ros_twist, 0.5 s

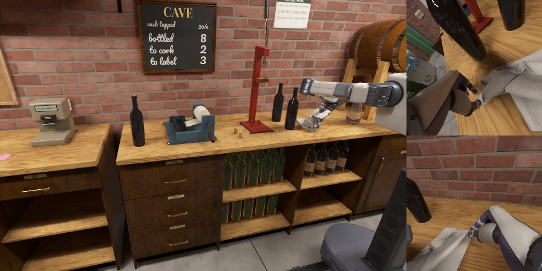R 644 -15 1018, 18 62 -76, 98 -11 14, 0, tips 15 42 126, 16 54 126, 7 45 62, -10 43 56, -22 42 51. L 485 140 936, 0 -3 -100, -10 -99 3, 6, tips 15 -31 124, 15 -62 126, 6 -43 74, -10 -41 66, -21 -39 59. Base. Camera -735 1271 1480, 89 -23 -39, -24 -97 1

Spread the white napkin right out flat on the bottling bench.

right_twist: {linear: {x: 0.000, y: 0.000, z: 0.000}, angular: {x: 0.00, y: 0.00, z: 0.00}}
right_gripper: {position: 0.000}
right_thumb: {thumb_x: 0.000, thumb_y: 0.000, thumb_z: 0.000}
right_index: {index_x: 0.000, index_y: 0.000, index_z: 0.000}
right_middle: {middle_x: 0.000, middle_y: 0.000, middle_z: 0.000}
right_ring: {ring_x: 0.000, ring_y: 0.000, ring_z: 0.000}
right_little: {little_x: 0.000, little_y: 0.000, little_z: 0.000}
left_twist: {linear: {x: 0.001, y: -0.004, z: -0.035}, angular: {x: -0.03, y: -0.01, z: 0.02}}
left_gripper: {position: 0.006}
left_thumb: {thumb_x: 0.000, thumb_y: 0.000, thumb_z: 0.000}
left_index: {index_x: 0.000, index_y: 0.000, index_z: 0.000}
left_middle: {middle_x: 0.000, middle_y: 0.000, middle_z: 0.000}
left_ring: {ring_x: 0.000, ring_y: 0.000, ring_z: 0.000}
left_little: {little_x: 0.000, little_y: 0.000, little_z: 0.000}
cmd_vel: {linear: {x: 0.000, y: 0.000}, angular: {z: 0.000}}
